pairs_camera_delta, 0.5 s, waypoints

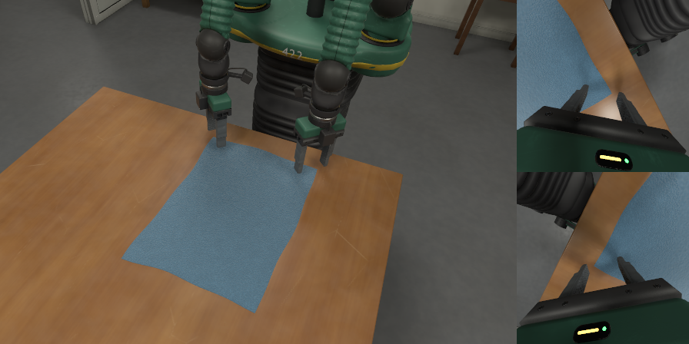R -113 -103 1070, -5 70 71, 40 67 -63, 64. L 135 -21 1011, -7 69 72, 92 -24 32, 64. Base. Camera 740, 5 -69 -72

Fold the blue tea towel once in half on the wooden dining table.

R: position x=-3 y=+17 z=+14 rotation rx=-0.2 ry=-0.2 rz=-0.2 grip=-11 | L: position x=-3 y=+17 z=+14 grip=-10 | base forward=+0 left=+1 turn_left=+0.0
